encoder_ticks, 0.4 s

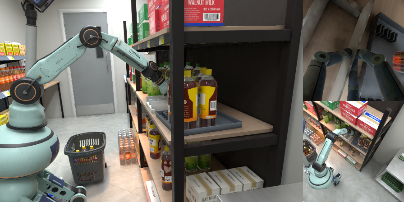R joints -7 37 79 137 -19 -41, 723 33 929, 64 -14 -75, -13 -99 7, 0, tips 0 -11 145, 4 2 146, -6 3 145. Torso joints 221. Base. Camera 292 -1009 1204, 24 94 -24, 97 -26 -4
1972,2471,2948,3602,1833,1584,0,0,-11,145,4,2,146,-6,3,145,221,0,0,2048

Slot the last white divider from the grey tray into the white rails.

1973,2483,2948,3579,1842,1608,35,0,14,128,-28,-17,114,25,-15,115,221,0,0,2048
